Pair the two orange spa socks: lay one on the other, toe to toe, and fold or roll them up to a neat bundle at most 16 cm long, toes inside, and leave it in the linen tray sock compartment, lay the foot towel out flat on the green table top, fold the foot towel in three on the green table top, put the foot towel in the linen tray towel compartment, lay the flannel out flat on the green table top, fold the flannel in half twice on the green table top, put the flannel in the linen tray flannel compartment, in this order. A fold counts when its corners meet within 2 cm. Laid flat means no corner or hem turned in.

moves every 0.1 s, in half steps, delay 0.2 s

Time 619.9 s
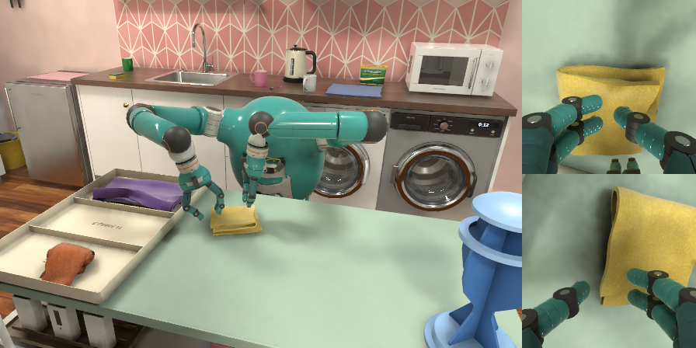C524 R463636487531595507591468526033t500474645i512524646m488525646e405583546 L492631498485599501509502400008t500512645i512486646m488488646e576575500

R500518500503514495500t500499500i500500501m500499500 L486526506t500495500i500504500m500505500
R502518501t500499500i500501500e497502501 L488530505i500505500m500505500
R503516499i500500499 L494532504i500505500m500503500
R503512499500500500500 L495530502i500503500m500501500
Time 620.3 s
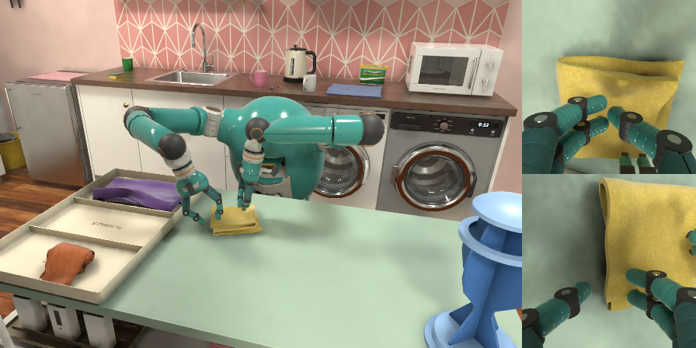C524 R463640487537593505592463511033t500475645i512524647m488525647e402586548 L488636499483599500511502401000t500506645i512491646m488494647e573577499

R502510501 L496526500t500492496i500505497m500506497
R502506501 L496516498t500483491i500511494m500513493
L498508499t500476485i500517491m500520489
Lt500478486
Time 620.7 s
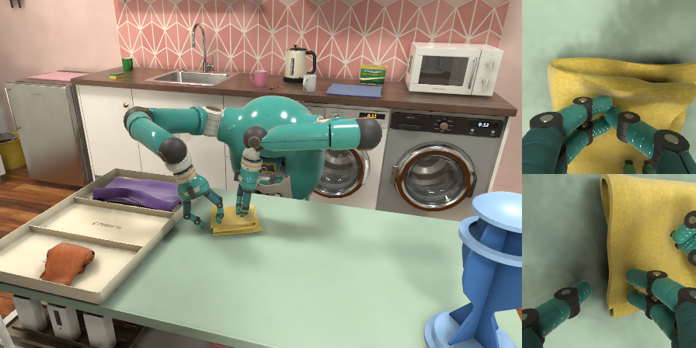C524 R464642487537593505592463511032t500475645i512524646m488524647e402586547 L487642500483599500511502401000t500503644i512496645m488496646e572579498

Lt500481487
Lt500482488
R501500498501500498500
R505502498501500494500t500504499i500497499m500496499
R509502500500500491500t500503500i500497500m500496500
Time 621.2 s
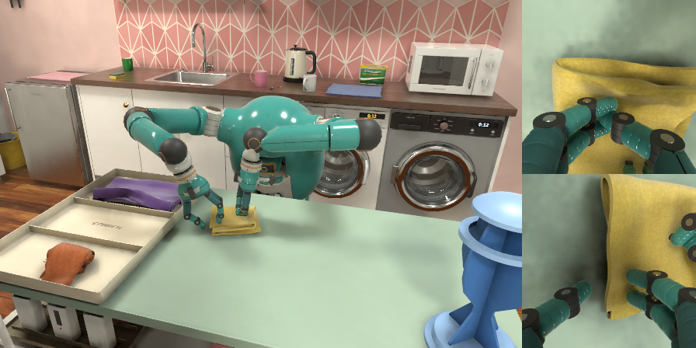C524 R464642487537593505592463511032t500475645i512524646m488524647e402586547 L487643500483599500511502401000t500498642i512500643m488498645e572580497

R509502500501500489500t500504501i500496501m500495500
R506500501502500492500t500503501i500497501m500496500
R506498501t500504500i500496500m500496500
R506498501500500504500t500504499m500497499
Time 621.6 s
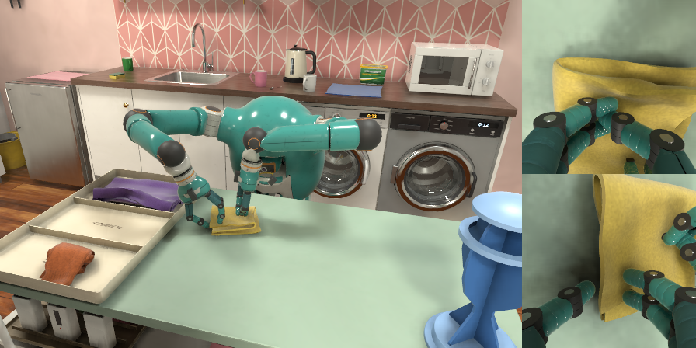C524 R466643487543590505590457511025t500478646i512521647m488520647e401588547 L487643500483599500511502401000t500498642i512500643m488498645e572580497

R508496502498500517500t500512495i500490497m500491497
R508494502498500528500t500505500i500495500m500496500
R506494501496500531500t500501500i500499500m500499500
R507494499496500531500t500508497i500493498m500493498
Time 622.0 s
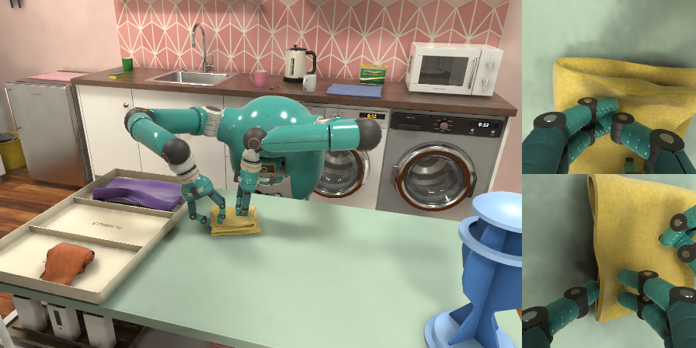C524 R467642488536593505593464511010t500487643i512514645m488513645e403587547 L487643500483599500511502401000t500498642i512500643m488498645e572580497

R509496500496500527500t500520490i500484493m500485493
R509496500498500523500t500521489i500482492m500483493
hold
R500500500500500504500t500517491i500487494
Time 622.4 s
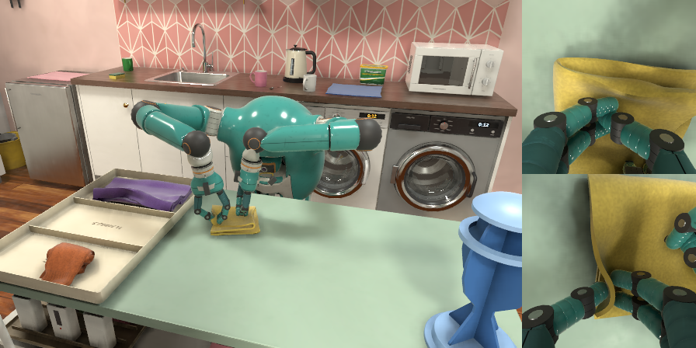C524 R468641488515599502598484512000t500492642i512508644m488510644e410580543 L487643500483599500511502401000t500498642i512500643m488499645e572580497

hold
R500500500
Rt500518490i500486494m500484493
hold
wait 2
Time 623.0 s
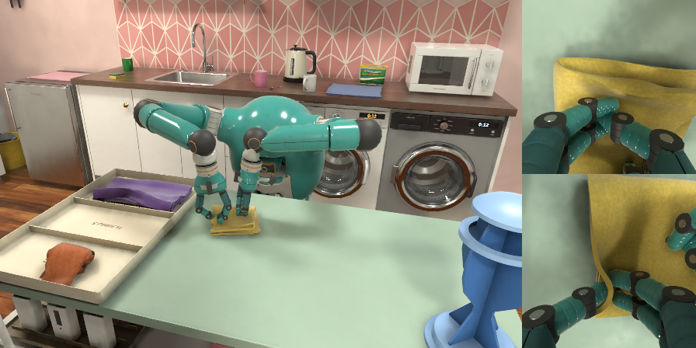C524 R469641488512599502599488512000t500492642i512507644m488510645e412579542 L487643500483599500511502401000t500497642i512501643m488499645e572580497

hold
R501500498t500519490
R503502495
R504502493m500483493
R504502493i500485493
R505502494
R506502492m500483492
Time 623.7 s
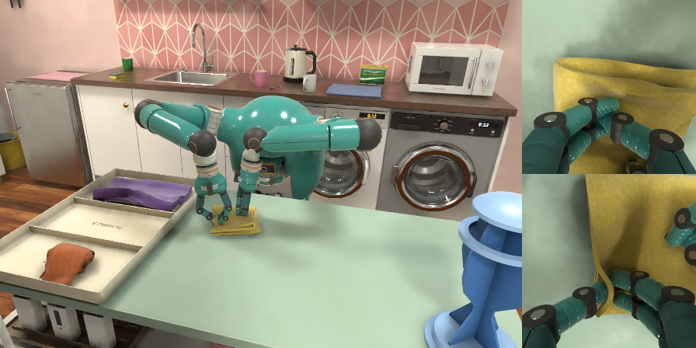C524 R469641487512599502599488512000t500492643i512508644m488510645e413579542 L487643500483599500511502401000t500497642i512501643m488499645e572580497

R505500494t500520489
R503500495
Rm500482492
hold
